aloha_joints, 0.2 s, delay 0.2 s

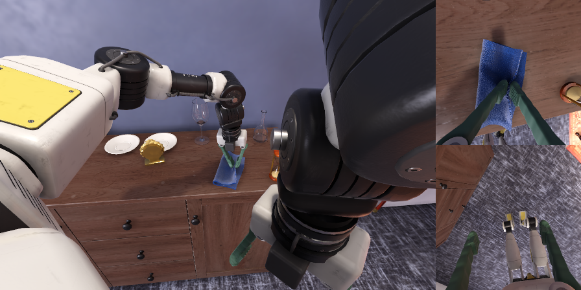R joints 153 -7 -89 112 -75 28 -147, 348 66 1057, 0 0 -100, 0 -100 0, 124. L joints -55 143 68 67 -63 5 148, 723 407 834, 18 -1 -98, 43 -90 9, 5. Torso joints 390. Camera 203 56 1393, 61 51 -60, 64 -77 0
[-0.966, 2.495, 1.187, 1.169, -1.104, 0.089, 2.581, 0.04, 2.671, -0.127, -1.548, 1.951, -1.304, 0.480, -2.563, 1.00, 0.390]

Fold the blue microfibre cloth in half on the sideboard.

[-0.970, 2.531, 1.173, 1.153, -1.113, 0.079, 2.584, 0.06, 2.671, -0.128, -1.547, 1.951, -1.304, 0.480, -2.562, 1.00, 0.390]
